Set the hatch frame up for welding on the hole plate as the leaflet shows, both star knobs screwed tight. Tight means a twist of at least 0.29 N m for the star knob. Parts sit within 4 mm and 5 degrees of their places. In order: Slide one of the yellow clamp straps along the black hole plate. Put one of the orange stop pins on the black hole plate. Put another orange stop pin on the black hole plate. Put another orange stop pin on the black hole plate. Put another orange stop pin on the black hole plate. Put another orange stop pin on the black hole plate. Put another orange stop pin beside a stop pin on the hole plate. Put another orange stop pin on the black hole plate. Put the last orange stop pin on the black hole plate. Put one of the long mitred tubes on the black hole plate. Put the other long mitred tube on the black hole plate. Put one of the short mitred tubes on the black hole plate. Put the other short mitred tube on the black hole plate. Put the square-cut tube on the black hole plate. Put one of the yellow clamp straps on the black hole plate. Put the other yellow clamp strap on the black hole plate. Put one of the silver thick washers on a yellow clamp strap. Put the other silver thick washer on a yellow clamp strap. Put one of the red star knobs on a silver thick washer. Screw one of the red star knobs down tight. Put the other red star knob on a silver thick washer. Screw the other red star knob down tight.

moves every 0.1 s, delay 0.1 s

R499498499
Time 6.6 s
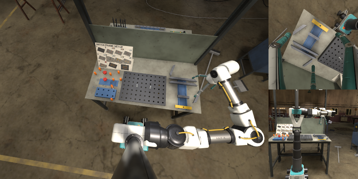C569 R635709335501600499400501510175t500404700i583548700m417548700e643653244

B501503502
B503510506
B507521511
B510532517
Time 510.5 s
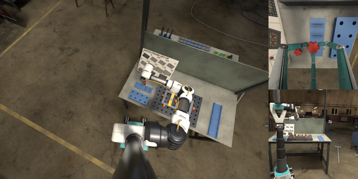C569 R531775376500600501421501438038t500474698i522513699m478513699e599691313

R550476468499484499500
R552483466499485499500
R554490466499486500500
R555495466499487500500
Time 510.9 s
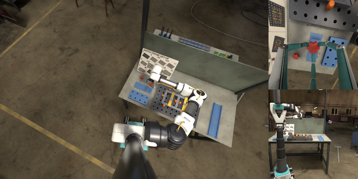C569 R548769365501600500434501425038t500474698i522513699m478513699e615686302

R555498467499487500500t500516496i476485491m523485491e541482456
R555499467500487500500
R556498468500487499500
R557498468499487499500
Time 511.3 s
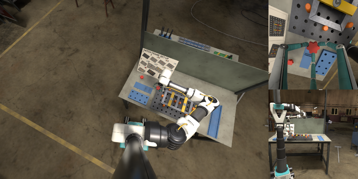C569 R564769356501600500444501417038t500474698i522513699m478513699e624682291

R557497467499487499500
R556497466499487500500
R555497465500487500500
R555498464500487500500
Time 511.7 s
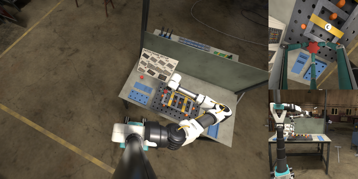C569 R585769344501600500458500409038t500474698i522513699m478513699e636674271

R556498464500487500500
R557497465500487500500
R556497466500487500500
R555497466500487499500
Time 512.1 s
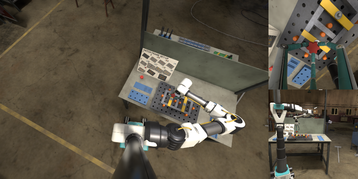C569 R601769335500600500471500404038t500474698i522513699m478513699e640668259

R553498467500487499500
R551499468500488499500
R546502472500491500500
R541505476500493500500
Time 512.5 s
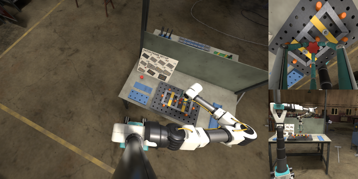C569 R621769323501600501486501401038t500474698i522513699m478513699e643659242

R533509480
R526512484
R520511488500499499500
R515508491
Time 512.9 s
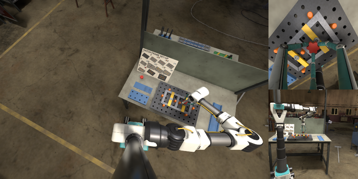C569 R630772318501600500489500401038t500474698i522513699m478513699e642656238

R510504494
R504501496
hold
hold
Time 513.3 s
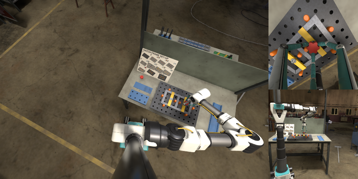C569 R633774316501600500490500401038t500474698i522513699m478513699e642656237

hold
R498500499
R498501498
R497503497
R498503497
R498503497
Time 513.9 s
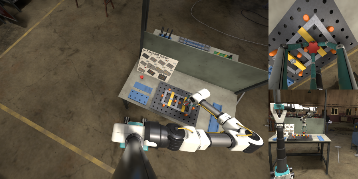C569 R633775316501600500489501401038t500474698i522513699m478513699e642656237

R499502498
hold
R499500499
hold
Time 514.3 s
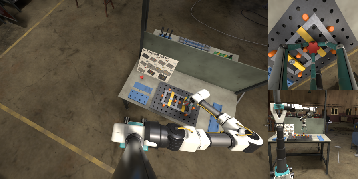C569 R633776316501600500489500401038t500474698i522513699m478513699e642656237

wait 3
R498499499
hold
R497499499
hold
R498499499
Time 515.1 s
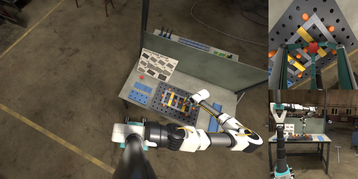C569 R633777316501600500489500401038t500474698i522513699m478513699e642657237

hold
R499500499
hold
R499500499
hold
